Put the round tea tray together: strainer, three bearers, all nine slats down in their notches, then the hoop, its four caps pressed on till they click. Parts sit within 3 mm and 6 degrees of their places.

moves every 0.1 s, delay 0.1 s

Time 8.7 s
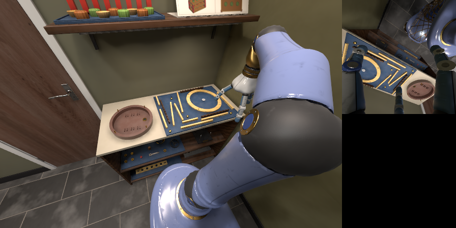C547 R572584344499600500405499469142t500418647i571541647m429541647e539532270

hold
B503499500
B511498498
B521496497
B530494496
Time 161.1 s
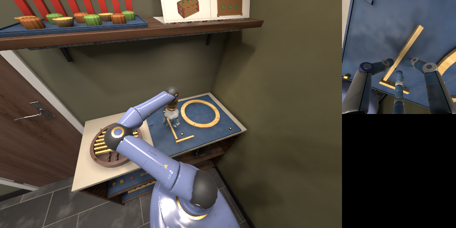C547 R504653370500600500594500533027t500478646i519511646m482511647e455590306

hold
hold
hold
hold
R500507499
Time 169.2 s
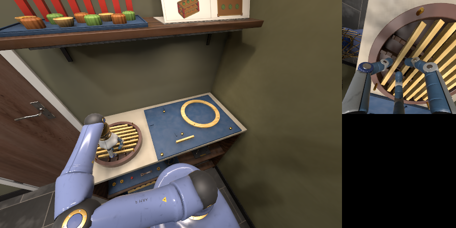C547 R425650325498600500476500597030t500476647i520511647m480511646e451587247

R545484511500498500500t500502499e506485500
R550490512e505486503
R552494513500499499500e503488506
R553497514500499498500e502489510
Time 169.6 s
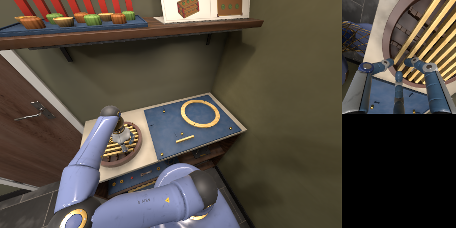C547 R445645329497600500474499597028t500478646i519511647m481511646e453581249

R553498514e501490513
R553499514501499499500e501490516
R552500513501498499500e502489518
R553501513e502489522
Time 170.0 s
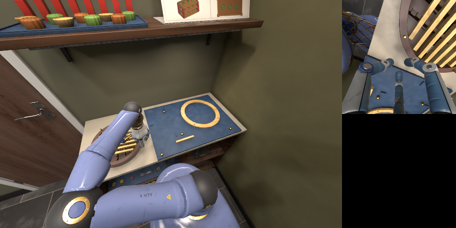C547 R466645335498600501472499596028t500478646i519511647m481511646e454576255

R553500513500499498500e502489526
R553499514500499498500e503488530
R553499514500498499500e505487532
R553500514e507487535
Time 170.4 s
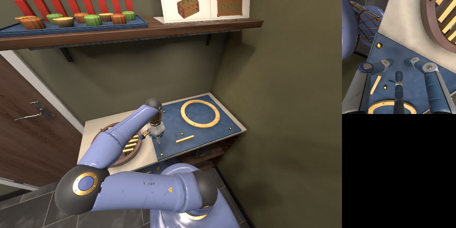C547 R488644340498600500470499595028t500478646i519511647m481511646e456571267

R553501513500499499500e509487536
R553502513501499498500e511488539
R553503513501498498500e514489541
R551507513e516490543
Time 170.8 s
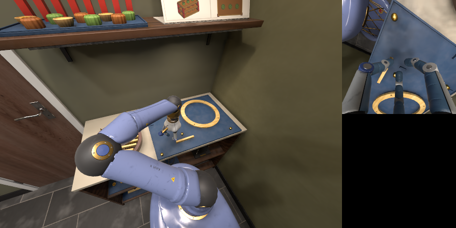C547 R509645345499600501468499595028t500478646i519511647m481511646e461565283

R549512513500499499500e519493544
R538516510e515498537
R522520506
R508518502
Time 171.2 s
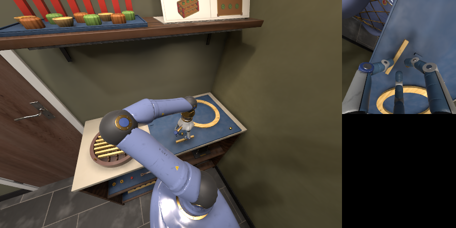C547 R525652349499600500467499595028t500478646i519511647m481511646e467563299

R502510500
hold
hold
hold
hold
